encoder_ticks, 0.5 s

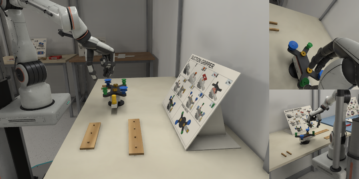R joints 34 -16 127 19 80 -118, 425 -74 1035, 3 3 -100, 71 70 4, 44, tips 21 33 176, 34 98 178, 9 98 178, -14 57 91, -31 57 81. Torso joints 455. Base. Camera 559 -977 1253, 3 95 -31, 100 -4 -2
2439,1863,3488,2269,2957,706,44,21,33,176,34,98,178,9,98,178,-14,57,91,-31,57,81,455,0,0,2048

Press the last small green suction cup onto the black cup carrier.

2443,1813,3474,2214,3020,730,63,21,24,176,34,105,178,9,106,178,-14,57,94,-31,56,84,455,0,0,2048
